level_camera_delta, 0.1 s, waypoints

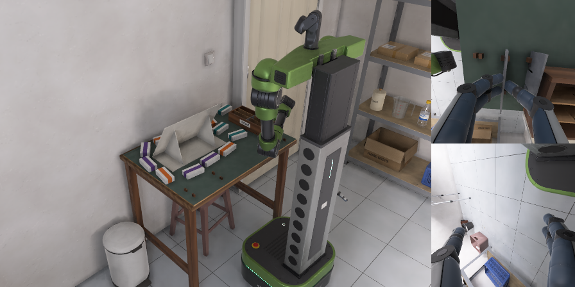R 706 1626 1815, 55 75 -36, -62 66 42, 126, tips 0 -75 146, 12 74 147, -12 74 147. L 352 1299 2086, 0 100 0, -70 0 72, 1, tips 0 10 146, 12 -8 147, -12 -9 146. Base. Camera 2168, 0 55 83, 100 0 0

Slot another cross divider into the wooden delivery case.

R500500500500500501500t500500500i500500500m500500500 L499491500500498500499t500501500i500500500m500505500
